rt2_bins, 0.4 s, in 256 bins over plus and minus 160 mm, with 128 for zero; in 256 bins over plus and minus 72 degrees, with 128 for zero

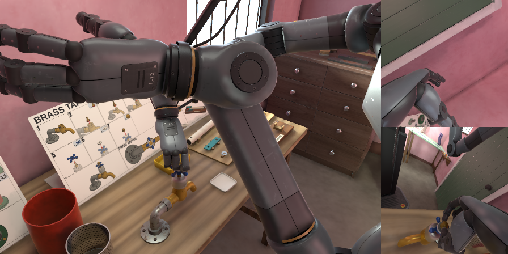R 549 -76 172, 0 0 -100, -39 92 0, 5, tips 16 29 107, 25 58 109, 6 44 69, -13 40 61. L 621 244 625, 93 -33 17, -33 -94 -2, 96, tips 17 13 122, 29 -106 123, 6 -107 125, -18 -107 121. Base. Camera 408 544 721, 14 -82 -55, -98 -18 0

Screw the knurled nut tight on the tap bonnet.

0 129 126 128 128 128 57 255 128 130 127 128 126 127 128 128 124 128 128 126 128 128 128 128 128 128 0 128 128 128 128 128 128 128 128 128 128 128 128 128 128 128
